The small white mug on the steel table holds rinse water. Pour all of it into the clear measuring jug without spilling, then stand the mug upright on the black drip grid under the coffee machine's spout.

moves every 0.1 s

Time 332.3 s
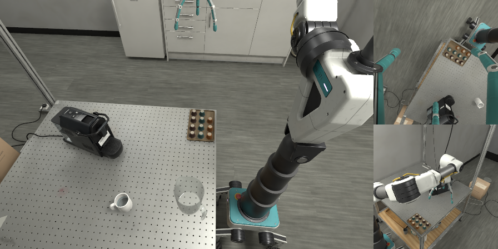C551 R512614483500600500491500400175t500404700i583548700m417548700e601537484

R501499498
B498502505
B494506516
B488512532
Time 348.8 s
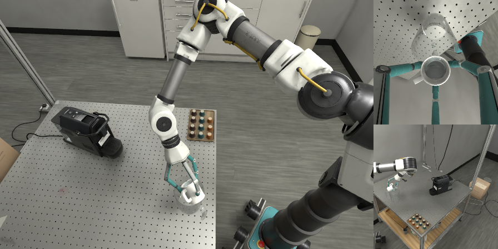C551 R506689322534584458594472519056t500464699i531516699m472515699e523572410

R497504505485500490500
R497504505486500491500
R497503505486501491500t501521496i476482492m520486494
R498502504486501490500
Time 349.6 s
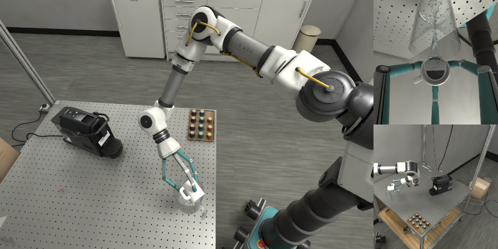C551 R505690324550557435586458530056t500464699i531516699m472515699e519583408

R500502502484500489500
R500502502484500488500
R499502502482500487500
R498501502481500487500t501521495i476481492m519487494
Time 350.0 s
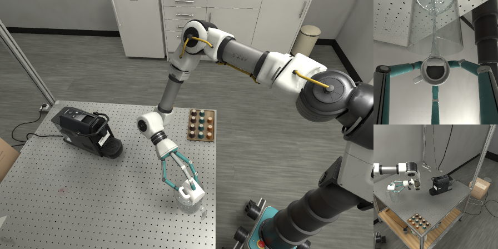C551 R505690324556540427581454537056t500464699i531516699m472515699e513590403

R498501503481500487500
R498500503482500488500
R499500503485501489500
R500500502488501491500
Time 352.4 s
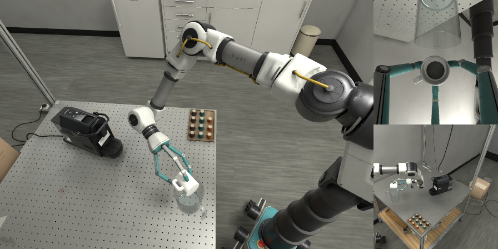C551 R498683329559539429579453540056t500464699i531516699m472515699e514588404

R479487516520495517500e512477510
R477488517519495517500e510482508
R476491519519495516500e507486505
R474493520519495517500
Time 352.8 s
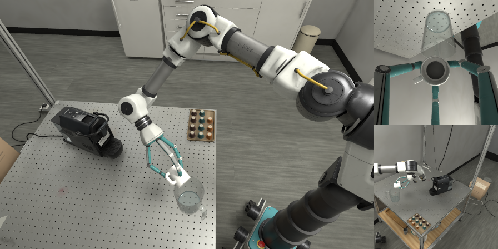C551 R491682336553563443585461536056t500464699i531516699m472515699e519580407

R472495522518495517500
R471498522518494518500
R470500524518494518500
R468501525518493518500
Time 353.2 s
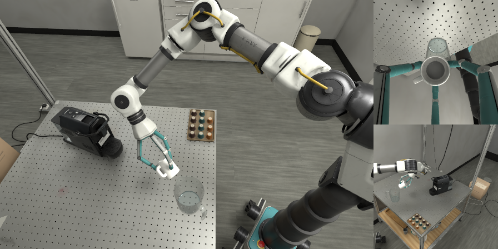C551 R480683344542582461589471534056t500464699i531516699m472515699e520576408

R467504526517493518500
R466506527517493518500
R464508528516493519500
R463510529516493520500t501521495i476479492m516489495
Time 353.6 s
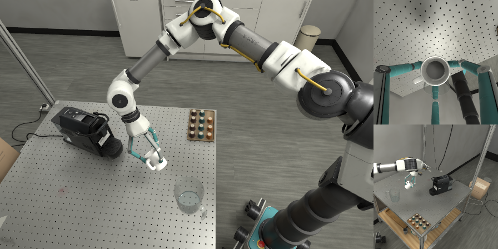C551 R468686354526594480591483537056t500464699i531516699m472515699e520574407

R462512530516492520500e495503496
R462515531516492520500e495505496
R461517531515492520500
R460519532514492521500
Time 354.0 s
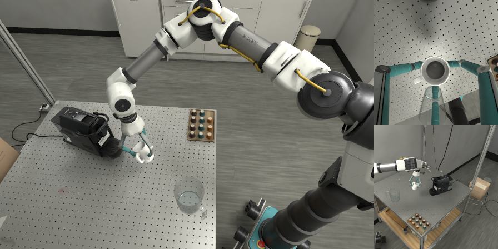C551 R454691365506600498590496543056t500464699i531516699m472515699e518575406

R459521532513491521500
R458524533512490521500
R458527532512490521500
R459530531511490520500
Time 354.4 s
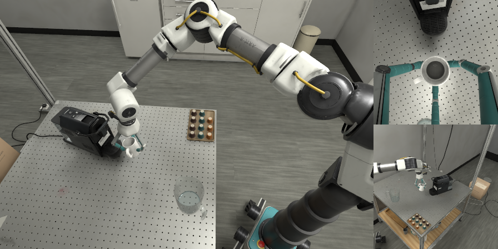C551 R438699376482598511585510552056t500464699i531516699m472515699e516576404

R465528526508491517500
R472524520506492513500
R483515512
hold
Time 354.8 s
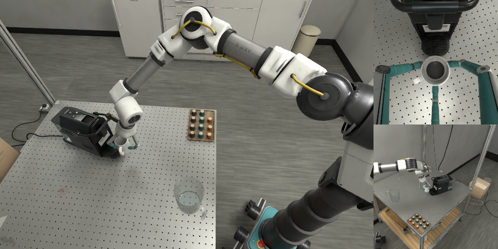C551 R427707383467593515578518560056t500464699i531516699m472515699e513580402

hold
R501499501t501521495i477479492
hold
R502498500
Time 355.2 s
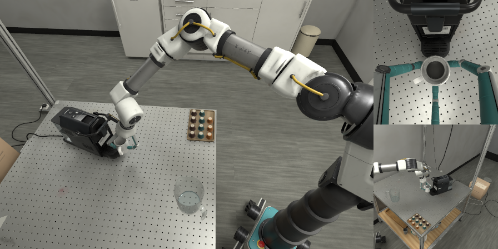C551 R425708385465592516577519561056t500464699i531516699m472515699e513581401

R497499502
R488501505
R478504510501500500500
R469505513
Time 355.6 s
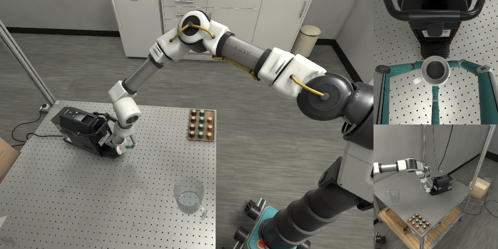C551 R422709386465592516577518561056t500464699i531516699m472515699e511583400

R467506514501499500500
R469506513
R477506510
R485507507501500501500
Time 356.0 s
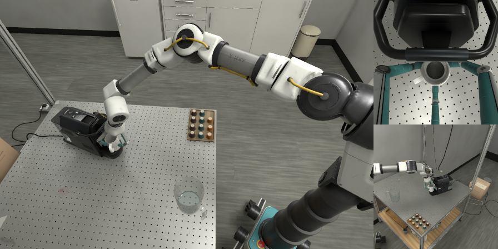C551 R412711390466593516577517562056t500464699i531516699m472515699e508590396

R493506503
hold
R501500500
hold
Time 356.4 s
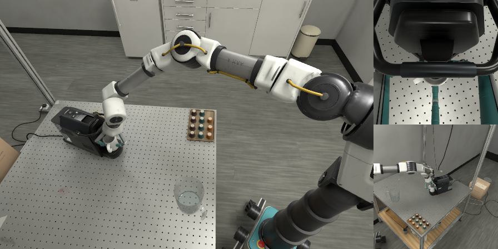C551 R409714391465592517576517562056t500464699i531516699m472515699e506593394

hold
hold
hold
hold
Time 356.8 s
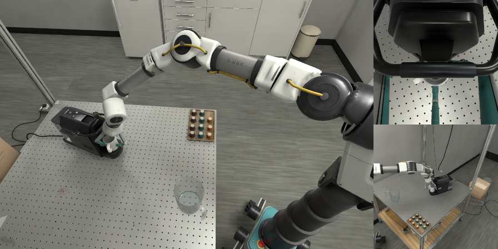C551 R409714392465592517576518562056t500464699i531516699m472515699e506593394

R503497499t501521496i478478492m515489496
R504497498
hold
R503497499
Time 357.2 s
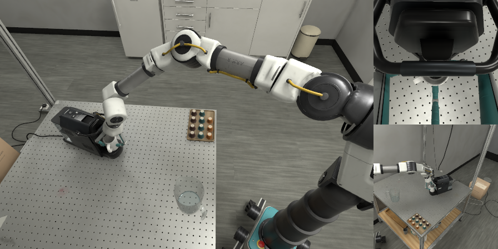C551 R409713391465592517576518562056t500464699i531515699m472515699e507592394

hold
hold
R502500499
R503501499
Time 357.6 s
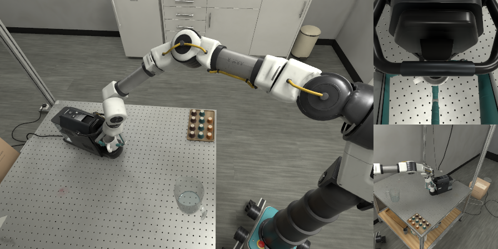C551 R409713391465592517576518562056t500464699i531515699m472515699e507592394

R503502499
R503501499t501516497i483484495m511492497
Rt500506499i494495499m504497499
Rt500499500i501500500m499500500
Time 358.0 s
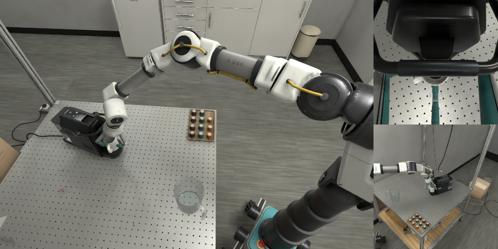C551 R409714391465592517576518562057t500463699i532516699m472515699e506593394

Rt500499500i501500500m499501500
Rt500498500i501500500m498501500
Rt500498500i501500500m498501500
Rt500495500i505503500m494504500
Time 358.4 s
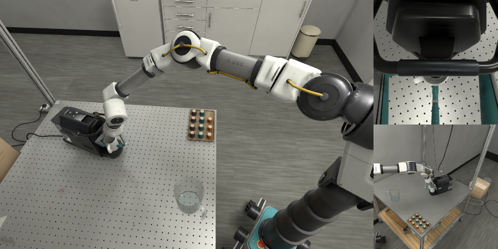C551 R409715391465592517576518562062t500460699i534517699m470516699e506593394

Rt500489500i509507500m488507500
Ri508507500m489507500
Rt500495500
hold
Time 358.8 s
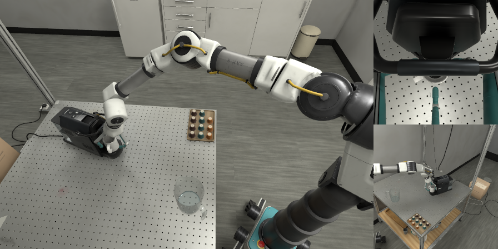C551 R409714391465592517576518562085t500450699i542524699m458523699e506593394

hold
R503497499
R509490497501500502500
R516481493502500504500m499501500
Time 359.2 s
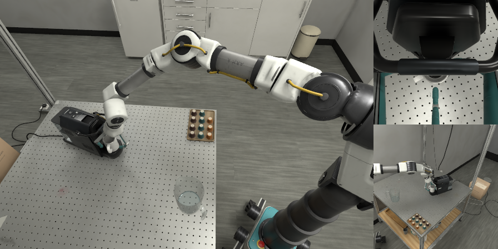C551 R409714391465592517576518562085t500450699i543524699m458524699e507592394

R526468489503500508500i500501500
R534459485504500509500t500498500i502502500m498502500e521466523
R537452484503500508500t500494500i506504500m495504500e523465523
R536451484t500498500i502501500m498501500
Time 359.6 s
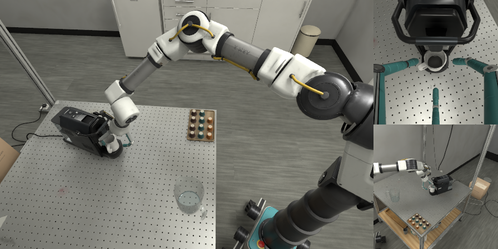C551 R418703388457588520574522563091t500448699i545526699m455526699e513581402

R531458487t500494500i505503500m495503500
R524468490t500492500i507504500m492504500
R515481494
hold
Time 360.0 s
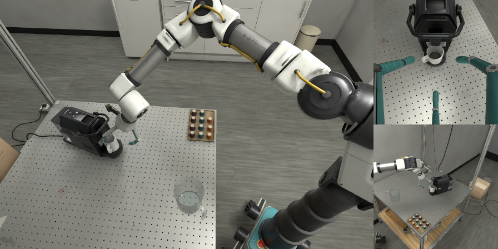C551 R425692384455587521574524563106t500440699i551530699m448530699e519572406

hold
R502498499
hold
hold
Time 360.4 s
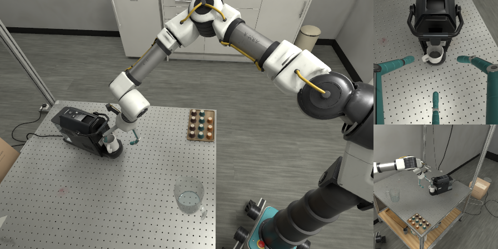C551 R426691384455587521574523563111t500438699i553531699m446531699e520572407

hold
hold
R501499500
hold
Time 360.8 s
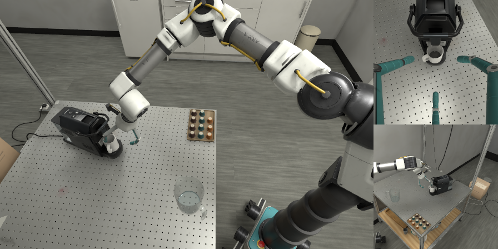C551 R426691384455587521574523563111t500438699i553531699m446531699e520572407

hold
hold
hold
hold
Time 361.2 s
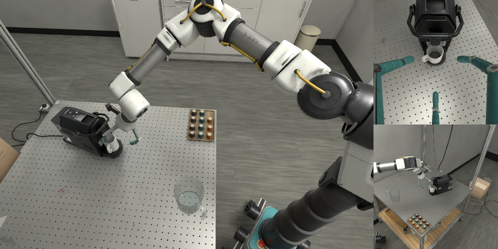C551 R426691384455587521574523563111t500438699i553531699m446531699e519572407

hold
hold
hold
hold
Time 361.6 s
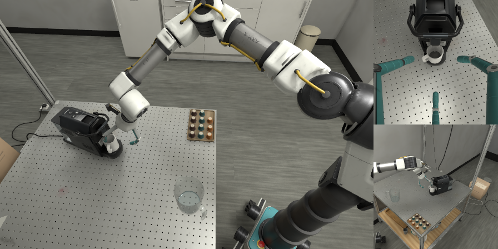C551 R426691384455587521574523563111t500438699i553531699m446531699e519572406

hold
hold
hold
hold
